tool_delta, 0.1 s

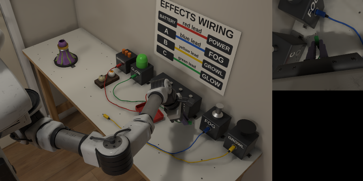R 204 864 772, 51 86 3, -17 14 -98, 12. Base. Camera 923, 0 67 75, 100 1 0

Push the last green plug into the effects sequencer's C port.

R491494491508496477488
